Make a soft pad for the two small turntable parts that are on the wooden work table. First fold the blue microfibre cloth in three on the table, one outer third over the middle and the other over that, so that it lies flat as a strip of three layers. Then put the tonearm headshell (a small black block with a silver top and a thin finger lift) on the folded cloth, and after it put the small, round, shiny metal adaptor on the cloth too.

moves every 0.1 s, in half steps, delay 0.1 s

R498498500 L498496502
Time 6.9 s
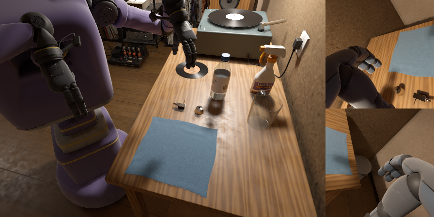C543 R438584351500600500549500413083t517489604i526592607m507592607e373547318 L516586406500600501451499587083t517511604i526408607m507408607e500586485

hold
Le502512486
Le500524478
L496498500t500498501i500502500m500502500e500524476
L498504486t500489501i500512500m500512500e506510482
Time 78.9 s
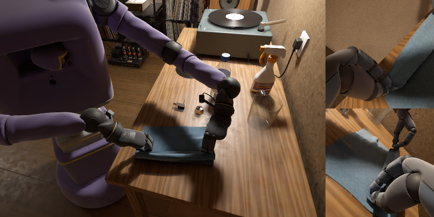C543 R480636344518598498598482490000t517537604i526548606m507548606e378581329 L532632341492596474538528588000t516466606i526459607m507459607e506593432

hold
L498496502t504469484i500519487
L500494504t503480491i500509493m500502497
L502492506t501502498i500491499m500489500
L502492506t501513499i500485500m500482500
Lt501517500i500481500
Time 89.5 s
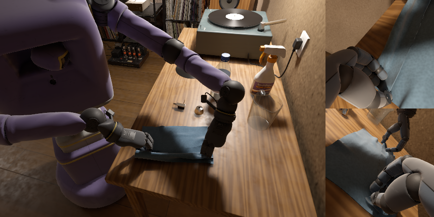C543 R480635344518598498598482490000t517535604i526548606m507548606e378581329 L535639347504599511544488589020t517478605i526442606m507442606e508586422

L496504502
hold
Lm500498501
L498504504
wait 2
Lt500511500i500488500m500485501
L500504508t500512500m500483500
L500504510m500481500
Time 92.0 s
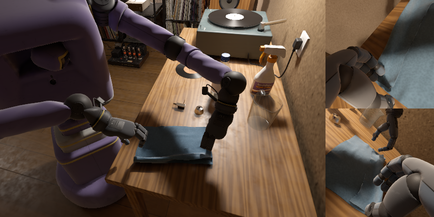C543 R470619343518598496597482483038t517514605i526567606m507567606e370574320 L535631351503599510547489588040t517486606i526431606m507431606e510585427

R418450493502516500500 L488474524492514504500
R416448493502518500500 L488476528490514504500
R416448493500518502500 L489478530492514504500
R426456493500516502500 L490478528492512502500
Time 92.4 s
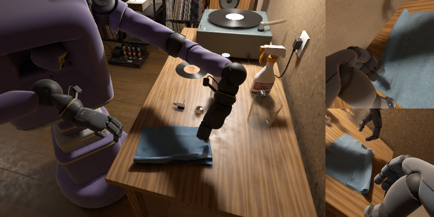C543 R452609341517598495594482470040t517513605i526568607m507568607e357571312 L533627356501600504556496583042t517488606i526431606m507431606e511585434

R446468495500512502500 L492484520494510502500
R466480497 L492490512
R484490498500502500500
L498496502500502500500
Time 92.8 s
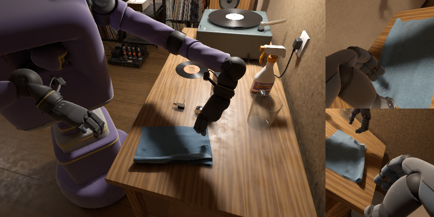C543 R444604340517598494592482465040t517513605i526568607m507568607e351568310 L532625359500600501560499580042t517488606i526431606m507431606e512585437

R498498502
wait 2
L496496500
R496496502
hold
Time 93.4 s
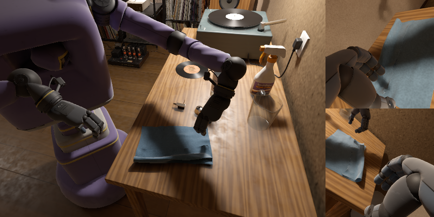C543 R444604340516598494592482465040t517513605i526568607m507568607e352568310 L532625359500600501560499580042t517488606i526431606m507431606e512585437

hold
hold
R506500508500498502500t500503500i500498500m500499500 L498498504500488500500t500495500i500505500m500505500
R514504516500496502500t501511499i500493499m500496499 L498498506500472500500
R526508524502492504500t500505500i500497500m500498500 L498500510500458500500t500499500i500502500m500502500
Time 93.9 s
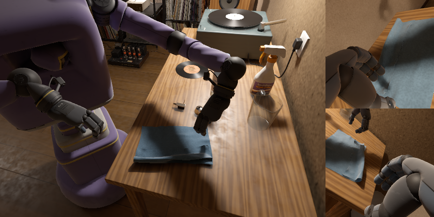C543 R445604342516599494593483466038t517514605i526567607m507567607e354568311 L533625359500600501555499583039t517487606i526433606m507433606e512585440

R532510527502490504500t501512498i500492498m500496499 L496500512500448500500t500493499i500504499m500502500
R537512529500490504500t500497500i500500501m500500501 L496500512500442500500t500501500i500500501m500499500
R537512529500490504500t500496501e542510521 L496500512500440500500t500494499i500505499m500503500
R537512529502490504500i500502501m500502501 L496500512500440500500t500501500i500500501m500500501
